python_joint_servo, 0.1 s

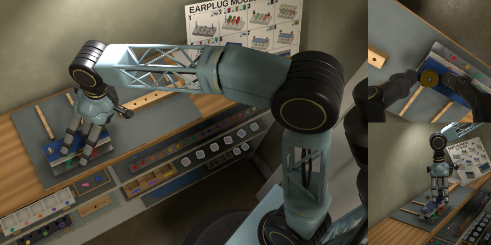R joints 0 16 21 100 -6 64 -81, 642 177 111, 0 0 -100, -24 97 0, 36, tips 0 -31 176, 30 123 158, 0 29 178, -30 122 159. Torso joints 260. Camera 187 508 1108, 25 -44 -86, -74 -66 12
arm.servo_j([0.004, 0.283, 0.363, 1.754, -0.108, 1.123, -1.420])
arm.gripper.move(0.036)
arm.move_thumb(0.000, -0.031, 0.176)
arm.move_index(0.030, 0.123, 0.158)
arm.move_middle(0.000, 0.029, 0.178)
arm.move_ring(-0.030, 0.122, 0.159)
torso.move(0.260)

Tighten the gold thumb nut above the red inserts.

arm.servo_j([0.054, 0.289, 0.424, 1.753, -0.128, 1.125, -1.777])
arm.move_index(0.030, 0.125, 0.157)
arm.move_ring(-0.030, 0.126, 0.156)
